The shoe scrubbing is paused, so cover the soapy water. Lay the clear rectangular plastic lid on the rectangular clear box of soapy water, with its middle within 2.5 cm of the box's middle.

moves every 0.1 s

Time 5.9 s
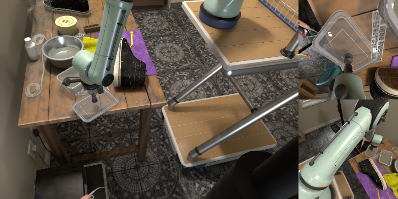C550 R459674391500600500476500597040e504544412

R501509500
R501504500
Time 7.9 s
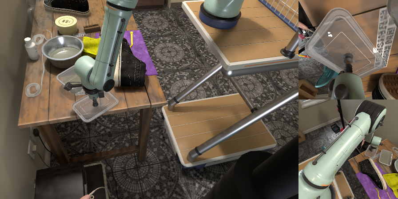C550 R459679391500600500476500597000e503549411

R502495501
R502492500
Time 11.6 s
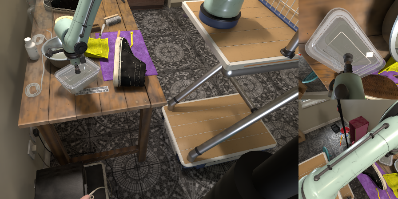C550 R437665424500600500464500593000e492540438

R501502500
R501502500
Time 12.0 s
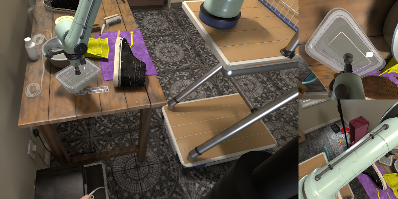C550 R437666423500600500464500593000e492541438

R500501500
R501499500
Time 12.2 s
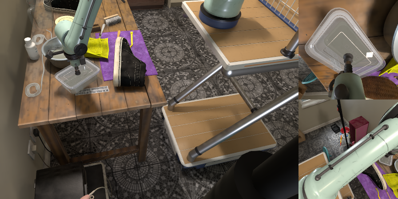C550 R437666423500600500464500593000e492541438

hold
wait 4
R500499500500500500530
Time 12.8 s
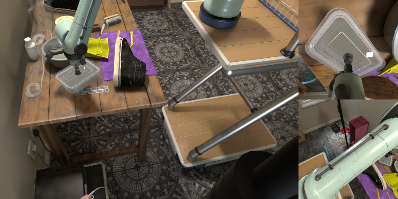C550 R437666423500600500464500593000e492541438

hold
hold
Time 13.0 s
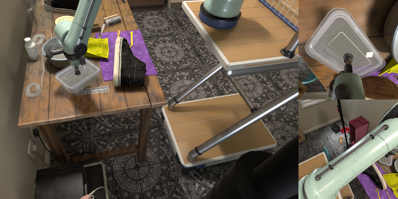C550 R437666423500600500464500593040e492541438

hold
hold
hold
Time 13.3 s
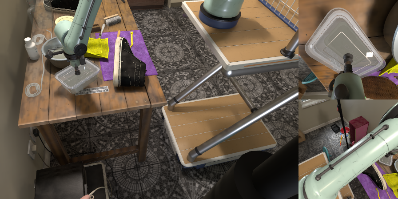C550 R437666423500600500464500593040e492541438

R501495501
R501491501
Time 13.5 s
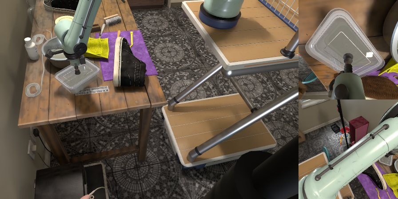C550 R437665424500600500464500593040e492541438

R501487500
R501482499
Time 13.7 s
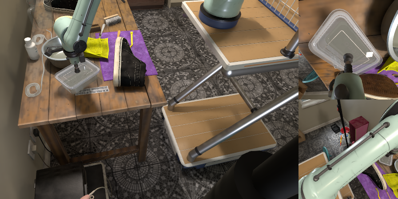C550 R437663424500600500464500593040e493538439

R502475499
R503469499
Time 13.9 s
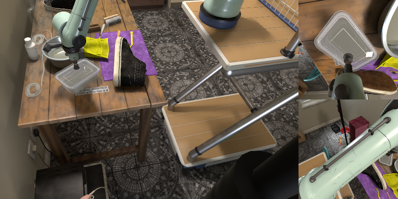C550 R437656423500600500464500593040e494534439

R505465499
R508463499
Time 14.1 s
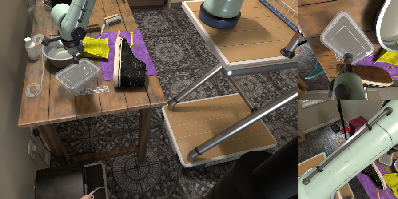C550 R438648423500600500464500593040e496528440

R510463499
R511465499
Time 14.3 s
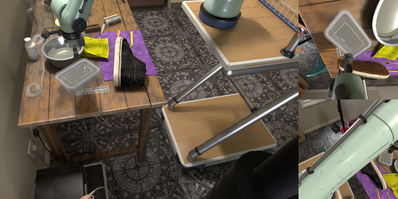C550 R440640423500600500464500593040e499521440

R512469499
R513472499
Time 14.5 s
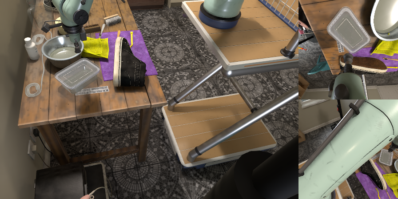C550 R443634423500600500464500593040e503515441

R512476499
R510480499
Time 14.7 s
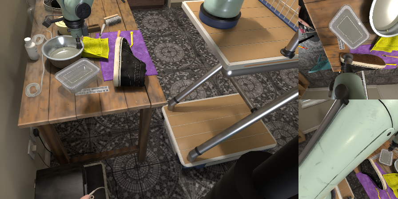C550 R445629423500600500464500593040e506510441

R507487499
R505492499
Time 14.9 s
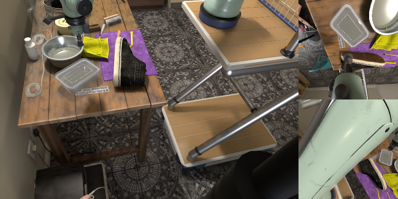C550 R447627422500600500464500593040e508508442

R503496500
hold
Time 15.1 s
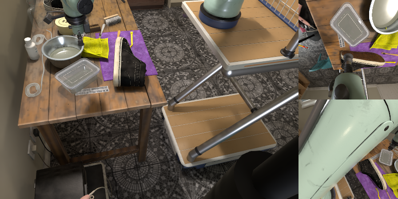C550 R447626422500600500464500593040e508507442

hold
hold
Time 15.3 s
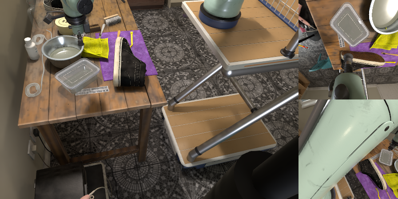C550 R447626422500600500464500593040e508507442

hold
hold
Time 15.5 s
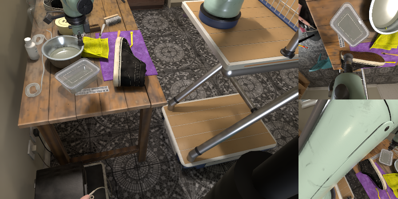C550 R447626422500600500464500593040e508507442

hold
hold
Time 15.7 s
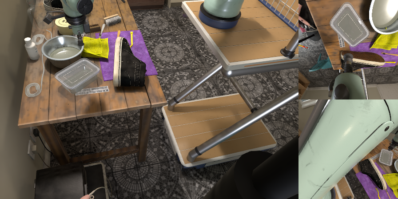C550 R447626422500600500464500593040e508507442

done
